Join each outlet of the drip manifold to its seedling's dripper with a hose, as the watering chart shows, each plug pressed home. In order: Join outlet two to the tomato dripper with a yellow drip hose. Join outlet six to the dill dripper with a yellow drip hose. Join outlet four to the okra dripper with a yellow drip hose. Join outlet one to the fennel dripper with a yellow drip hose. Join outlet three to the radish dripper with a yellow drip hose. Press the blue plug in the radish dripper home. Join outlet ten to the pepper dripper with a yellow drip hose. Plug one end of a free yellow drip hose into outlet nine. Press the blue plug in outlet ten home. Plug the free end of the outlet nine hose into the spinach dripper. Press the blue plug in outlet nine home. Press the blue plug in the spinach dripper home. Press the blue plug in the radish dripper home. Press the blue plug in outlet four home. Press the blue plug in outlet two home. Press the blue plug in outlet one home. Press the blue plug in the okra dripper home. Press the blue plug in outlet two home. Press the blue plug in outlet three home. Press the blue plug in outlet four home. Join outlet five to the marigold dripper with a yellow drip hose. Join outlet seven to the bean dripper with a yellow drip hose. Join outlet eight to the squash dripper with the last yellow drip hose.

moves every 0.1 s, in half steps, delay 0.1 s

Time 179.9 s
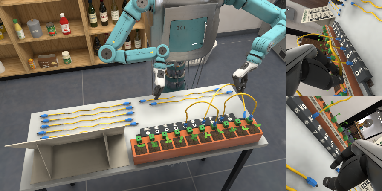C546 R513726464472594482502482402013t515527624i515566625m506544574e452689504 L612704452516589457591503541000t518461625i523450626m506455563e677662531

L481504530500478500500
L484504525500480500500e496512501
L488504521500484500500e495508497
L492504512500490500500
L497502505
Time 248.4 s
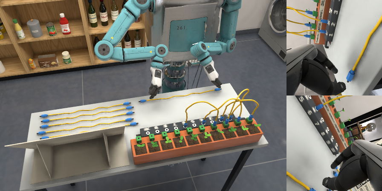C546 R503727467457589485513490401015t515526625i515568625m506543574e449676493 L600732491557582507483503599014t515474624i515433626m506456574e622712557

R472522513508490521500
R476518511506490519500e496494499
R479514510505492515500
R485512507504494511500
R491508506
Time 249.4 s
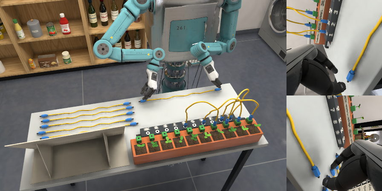C546 R497731470444582486522498402015t515526625i515568625m506544574e447675494 L600732491557582507483503599014t515474624i515433626m506456574e622712557

R502528502 L500528498
R502532502 L500530498502498500500
R500528500 L500526500
R500524500 L500522500500500500500
R502518502 L500520500
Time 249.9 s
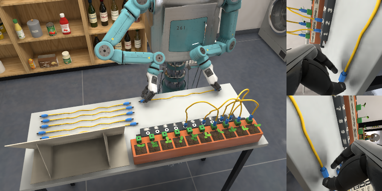C546 R497739470444582486522498402015t515526625i515568625m506543574e449678495 L600739491557582508482503598014t515474624i515433626m506456574e622712558

R500514500 L498514500
R500510500 L498510500
R500506500
hold
hold
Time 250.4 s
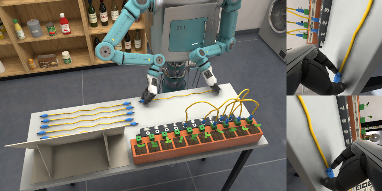C546 R497741470444582486522498402015t515526625i515568625m506544574e449679495 L599741491557582508483503598014t514474624i515433626m506456574e622712559

Rt500500499
Rt500504499i500498500 Lt501497500i500503500
Rt500506500i500495500 Lt501495500i500506500
Rt500504500
Rt500504500i500495500 Lt502495500i501506500
Rt500504500i500495500 Lt502495500i501506500
Rt500504500i501495500 Lt502495500i501506500
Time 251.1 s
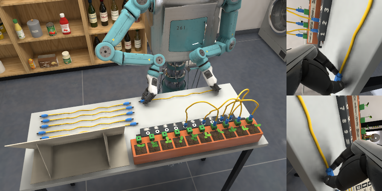C546 R497741470444582486522498402005t515532624i515562626m506544574e449679495 L600741491557582508483503598006t514469625i515439626m506456574e622712559

Rt500504500i501495500 Lt501495500i501507500
Rt500506498i501493498 Lt502492498i502509497
Rt502520492i503479491m500500497 Lt503478491i504523489m500500497
Rt504533484i506467482 Lt505465483i507535480
Rt505537481i507465480m500500497 Lt505463480i506537477m500500497
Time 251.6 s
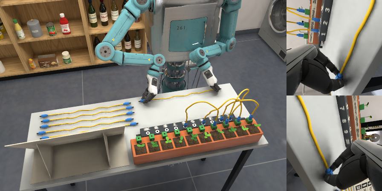C546 R497741470444582486522498402001t515535624i516558625m506544572e449679495 L600741490557582507482504598001t513465624i519443626m506456572e622712559

Rt505537481i508465480m500500497 Lt507463481i504537477m500500497
Ri507465480m500500497 Lt510464482i506537478m500500497
Rm500500497 Lt512465482m500500497
Rm500500497 Lm500500497
Lt513464481m500500497
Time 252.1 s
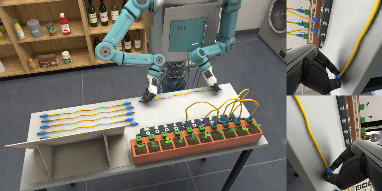C546 R497741470444582486522498402001t515535624i516558625m506544568e449679495 L599741490557582507483503598000t509464623i517443625m506456567e622712559

Rm500500497
Lt514464481m500500497
Rm500500497
hold
Lt514464481m500499498
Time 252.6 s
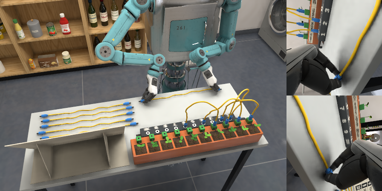C546 R497741470444582486522498402001t515535624i516558625m506544564e449679495 L599741490557582507483503598000t510465623i517443625m506456564e622712559

Rm500501498
hold
hold
hold
hold
